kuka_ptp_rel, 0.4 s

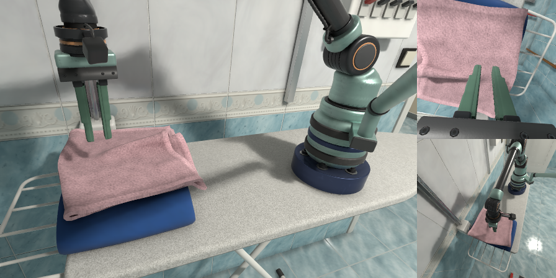R joints -40 42 68 69 76, 403 339 1039, 1 1 -100, 59 81 1, 17. Camera 69 610 1244, 36 -81 -47, -90 -43 5

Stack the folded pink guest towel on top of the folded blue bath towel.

PTP_REL {A1 -5.41, A2 -15.96, A3 24.71, A4 -8.15, A5 4.10}
